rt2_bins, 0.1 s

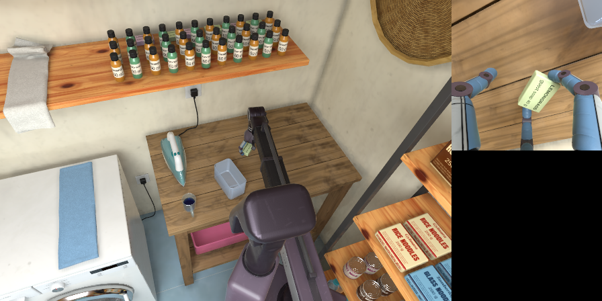R 684 436 60, 1 -1 -100, 10 99 -1, 88, tips 0 -63 147, 44 22 147, -37 22 147. Camera -288 156 1250, 59 25 -77, 44 -90 4

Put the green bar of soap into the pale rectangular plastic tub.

0 128 128 136 128 128 128 124 128 128 128 128 128 128 128 128 128
